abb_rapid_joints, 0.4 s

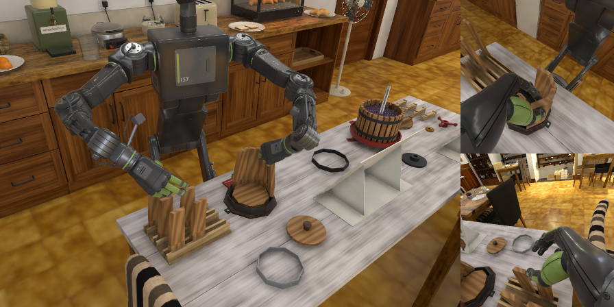R joints 66 51 -57 71 112 -60 8, 589 -229 1051, -20 68 -71, 97 26 -3, 34, tips 15 23 124, 23 71 126, 6 71 125, -10 40 66, -21 39 60. L joints 76 22 -83 53 114 -111 -60, 441 165 959, -53 38 -75, 38 91 18, 8, tips 15 -35 125, 21 -58 122, 4 -57 120, -10 -40 66, -21 -39 60. Torso joints 467. Base. Camera 1362 -444 1679, -75 36 -55, 41 91 4
T_ROB_R: MoveAbsJ [66.1,50.7,-56.9,71.4,111.9,-60.1,7.7], vmax, fine, tool0;
T_ROB_R: g_MoveTo 33.6;
T_ROB_R: Set_thumb [15.4,22.5,124.4];
T_ROB_R: Set_index [23.3,70.8,125.6];
T_ROB_R: Set_middle [6.2,71.4,125.2];
T_ROB_R: Set_ring [-9.9,40.0,66.2];
T_ROB_R: Set_little [-21.3,39.1,59.8];
T_ROB_L: MoveAbsJ [76.0,21.7,-83.0,53.1,114.3,-110.6,-60.0], vmax, fine, tool0;
T_ROB_L: g_MoveTo 7.8;
T_ROB_L: Set_thumb [15.0,-35.0,125.4];
T_ROB_L: Set_index [20.9,-58.2,122.5];
T_ROB_L: Set_middle [4.4,-57.4,120.2];
T_ROB_L: Set_ring [-10.1,-40.1,66.3];
T_ROB_L: Set_little [-21.4,-39.2,59.8];
Set_torso [467.0];
Set_base [0.0,0.0,0.0];

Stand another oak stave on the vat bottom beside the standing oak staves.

T_ROB_R: g_MoveTo 33.9;
T_ROB_R: Set_thumb [15.4,22.7,124.4];
T_ROB_R: Set_index [23.6,70.4,125.7];
T_ROB_R: Set_middle [6.1,71.5,125.2];
T_ROB_R: Set_ring [-9.8,40.1,66.6];
T_ROB_R: Set_little [-20.6,38.7,59.4];
T_ROB_L: MoveAbsJ [74.9,21.5,-83.2,52.6,113.5,-109.8,-60.8], vmax, fine, tool0;
T_ROB_L: g_MoveTo 0.0;
T_ROB_L: Set_thumb [15.7,-49.1,121.2];
T_ROB_L: Set_index [20.6,-52.0,120.2];
T_ROB_L: Set_middle [4.4,-52.5,117.8];
T_ROB_L: Set_ring [-10.0,-40.2,66.5];
T_ROB_L: Set_little [-21.1,-39.2,59.9];
